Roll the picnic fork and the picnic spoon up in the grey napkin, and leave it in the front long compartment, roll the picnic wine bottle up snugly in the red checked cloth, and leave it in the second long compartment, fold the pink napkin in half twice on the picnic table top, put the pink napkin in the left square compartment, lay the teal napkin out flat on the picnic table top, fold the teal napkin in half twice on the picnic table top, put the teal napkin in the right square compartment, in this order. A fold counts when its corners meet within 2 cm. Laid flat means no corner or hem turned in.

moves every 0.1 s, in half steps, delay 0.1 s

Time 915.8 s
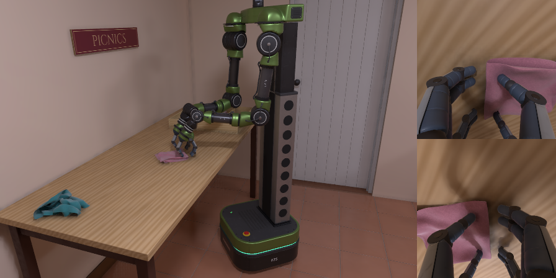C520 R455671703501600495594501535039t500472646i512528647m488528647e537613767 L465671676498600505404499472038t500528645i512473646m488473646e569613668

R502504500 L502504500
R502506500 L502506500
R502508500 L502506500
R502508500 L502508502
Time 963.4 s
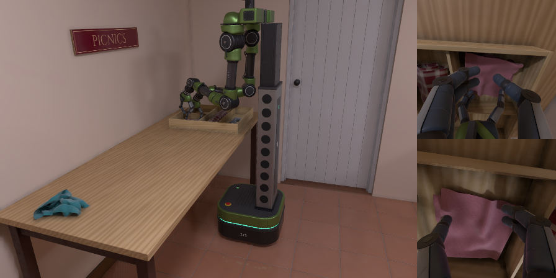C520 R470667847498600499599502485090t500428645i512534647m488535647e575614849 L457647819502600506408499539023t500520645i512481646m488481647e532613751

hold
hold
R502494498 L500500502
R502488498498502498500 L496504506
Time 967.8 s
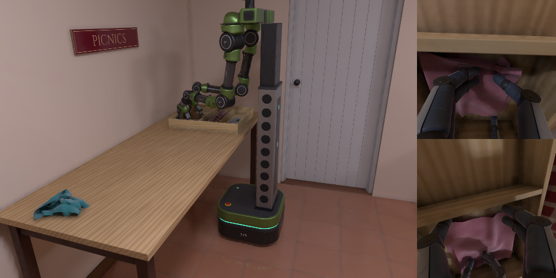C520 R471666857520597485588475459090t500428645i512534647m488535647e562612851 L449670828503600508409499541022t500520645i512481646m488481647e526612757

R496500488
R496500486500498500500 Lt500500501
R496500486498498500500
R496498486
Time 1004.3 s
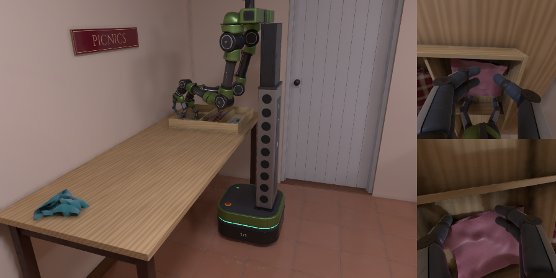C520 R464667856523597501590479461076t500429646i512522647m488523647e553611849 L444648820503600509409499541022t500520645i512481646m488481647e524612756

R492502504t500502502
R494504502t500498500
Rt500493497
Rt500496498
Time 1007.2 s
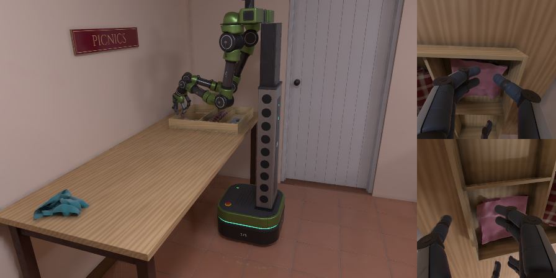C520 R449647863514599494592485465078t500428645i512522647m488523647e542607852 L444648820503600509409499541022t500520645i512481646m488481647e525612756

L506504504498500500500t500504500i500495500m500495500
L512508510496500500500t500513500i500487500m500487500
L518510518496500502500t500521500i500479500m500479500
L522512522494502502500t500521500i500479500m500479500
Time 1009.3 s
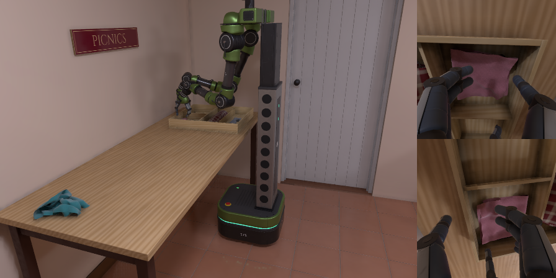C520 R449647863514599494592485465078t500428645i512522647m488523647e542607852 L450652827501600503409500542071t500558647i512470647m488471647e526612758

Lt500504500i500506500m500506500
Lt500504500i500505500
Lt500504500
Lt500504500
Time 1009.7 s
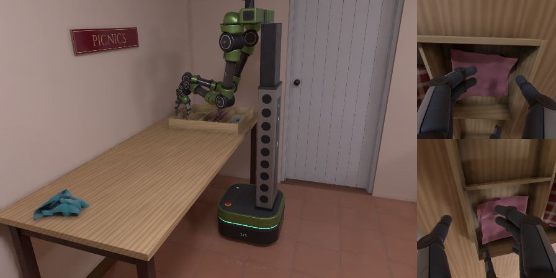C520 R449647863514599494592485465078t500428645i512522647m488523647e542607852 L450652827501600503409500541071t500564646i512476647m488477647e526612758

Lt500505500
Lt500505500
L500500498t500505499
L500504494500500498500t500504499
L498508490498500498500
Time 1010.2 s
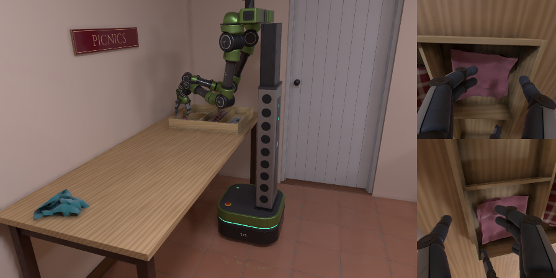C520 R449647863514599494592485465078t500428645i512522647m488523647e542607852 L450652827501600503409500542076t500570646i512477647m488477647e526612758

L496512484496498496500
L494516480494498496500
L494520480494496494500
L496520484494496494500
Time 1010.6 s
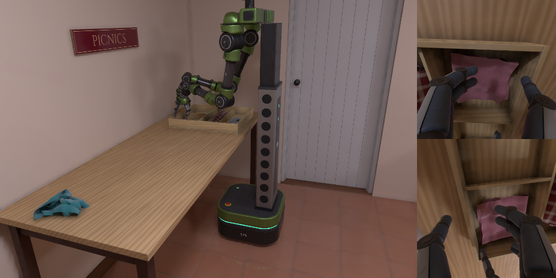C520 R449647863514599494592485465078t500428645i512522647m488523647e542607852 L449655824503600501409503541078t500572646i512477647m488477647e525612758

L498520488
L500520492496498496500
L502522494
L502522498
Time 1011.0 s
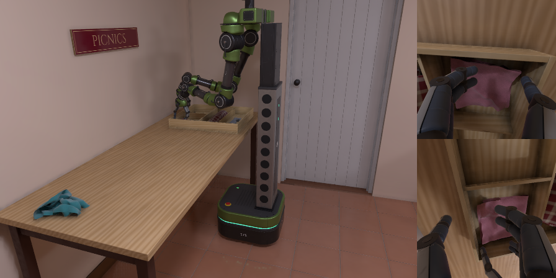C520 R449647863514599494592485465078t500428645i512522647m488523647e542607852 L448658823506600498408506539078t500572646i512477647m488477647e524612759

L502524498
L502524500
L502526500
L502526500
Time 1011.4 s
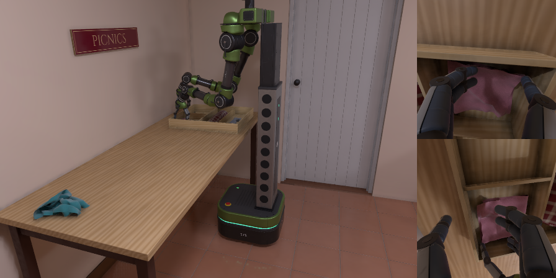C520 R449647863514599494592485465078t500428645i512522647m488523647e542607852 L448663822507600498408507539078t500572646i512477647m488477647e524612758

L500528500
L502526500
L502520500
L502512500
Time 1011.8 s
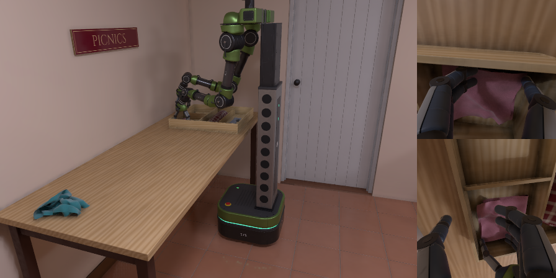C520 R449647863514599494592485465078t500428645i512522647m488523647e542607852 L448667823507600498408507539078t500572646i512477647m488477647e524612758

hold
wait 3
L502500498
L502502498
L502504498
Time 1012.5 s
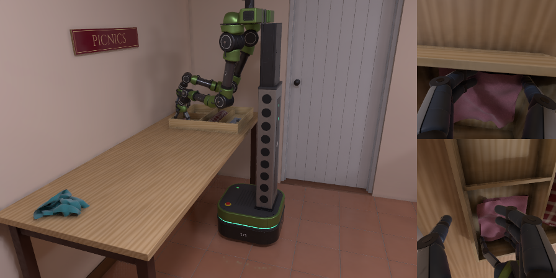C520 R449647863514599494592485465078t500428645i512522647m488523647e542607852 L448668822507600498408507539078t500572646i512477647m488477647e525612758

L502506500
L502506500
L502506500
hold
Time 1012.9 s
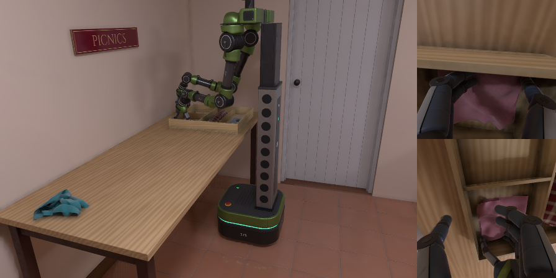C520 R449647863514599494592485465078t500428645i512522647m488523647e542607852 L448669823506600498408507539079t500572645i512477647m488477647e525612758

hold
hold
Lt500498500
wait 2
Lt500496500
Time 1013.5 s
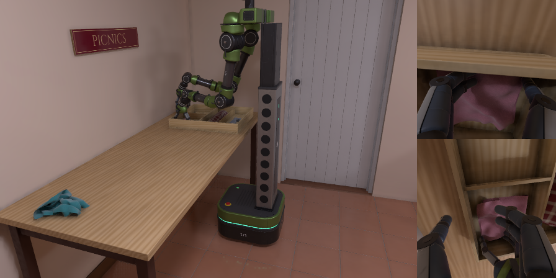C520 R449647863514599494592485465078t500428645i512522647m488523647e542607852 L448670823506600498408506539077t500571645i512477647m488477647e525612758

hold
Lt500495501
Lt500494501
Lt500493501
hold
Lt500494501
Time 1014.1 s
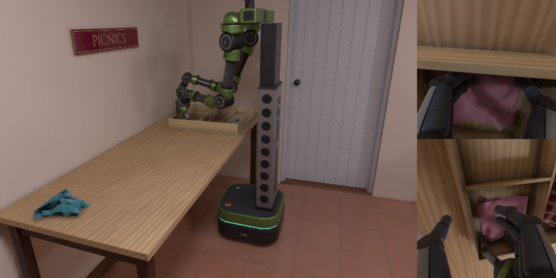C520 R449647863514599494592485465078t500428645i512522647m488523647e542607852 L448670823506600498408506539071t500565645i512477647m488477647e525612758

Lt500494500
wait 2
Lt500496500
L502498500500500500500t500495501
L502496500t500494501
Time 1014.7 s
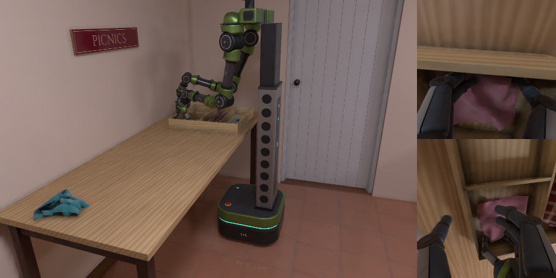C520 R449647863514599494592485465078t500428645i512522647m488523647e542607852 L448670823506600498408507539065t500559645i512477647m488477647e525612758

L502492498t500495502
L502486498t500498501
L502478498t500502500
L502474500t500504499
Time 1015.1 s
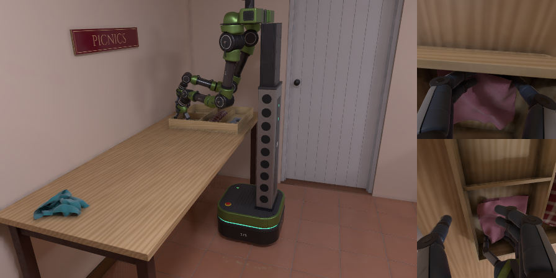C520 R449647863514599494592485465078t500428645i512522647m488523647e542607852 L448669822506600498408507539061t500554647i512477647m488477647e525612758

L502472502
L502472500
L502500500
hold
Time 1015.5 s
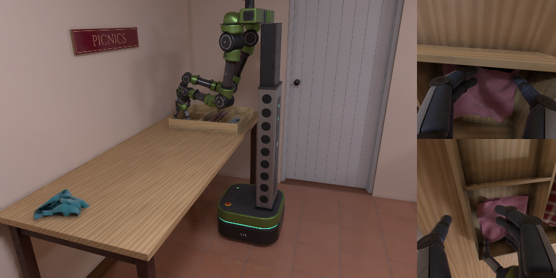C520 R449647863514599494592485465078t500428645i512522647m488523647e542607852 L448664823506600498408506539064t500558646i512477647m488477647e525612758

L502512498
hold
hold
L502492500
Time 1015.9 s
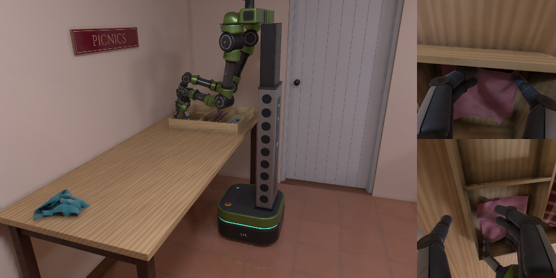C520 R449647863514599494592485465078t500428645i512522647m488523647e542607852 L448666822506600498408507539064t500558646i512477647m488477647e525612758

L502486500
L502478500
L502472500
L502468502500502502500
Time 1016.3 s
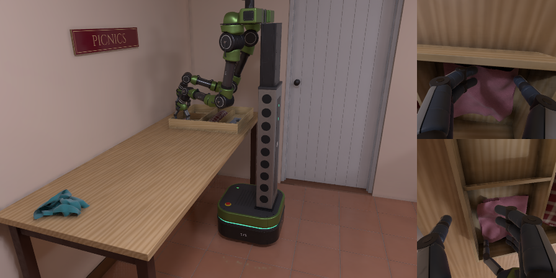C520 R449647863514599494592485465078t500428645i512522647m488523647e542607852 L448663822506600498408506539064t500558646i512477647m488477647e525612758

L504466504
L504466508502502504500
L506468510
L508468514502502502500
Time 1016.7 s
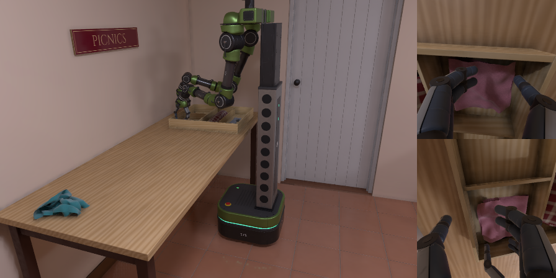C520 R449647863514599494592485465078t500428645i512522647m488523647e542607852 L449658824505600499408505540064t500558646i512477647m488477647e525612758

L508470516500504502500
L508474518500504502500
L506480516
L504486510
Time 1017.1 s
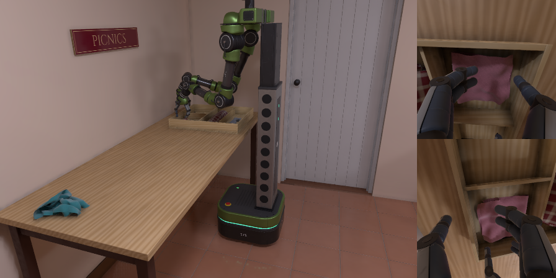C520 R449647863514599494592485465078t500428645i512522647m488523647e542607852 L450654826503600499409504542064t500558646i512477647m488477647e524612760

hold
hold
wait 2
R504498498
R508498496
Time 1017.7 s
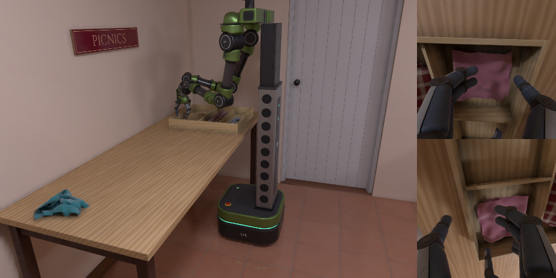C520 R449647863514599494592485465078t500428645i512522647m488523647e542607852 L450653827503600499409504542064t500558646i512477647m488477647e524612760

R512500492
R514500490
R514500490
R514498492
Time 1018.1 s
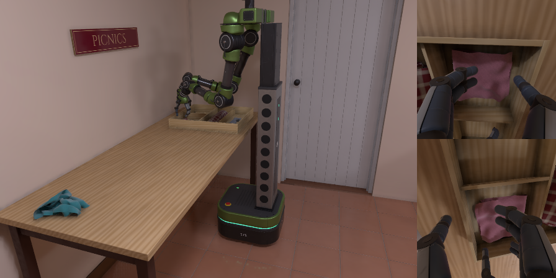C520 R451647861514599494592485465078t500428645i512522647m488523647e544607852 L450653827503600499409504542064t500558646i512477647m488477647e524612760

R514498492
R514500492
R514500490
R514500490
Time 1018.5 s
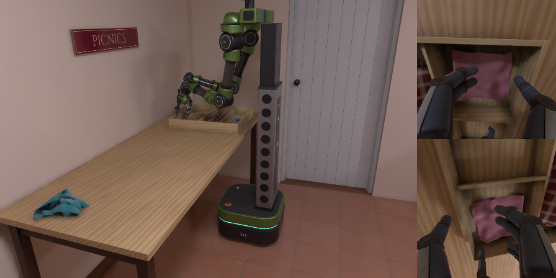C520 R453647860514599494592485465078t500428645i512522647m488523647e546608851 L450653827504600499409504542064t500558646i512477647m488477647e524612760

R514500490
R514502490
R514502490
R514502492
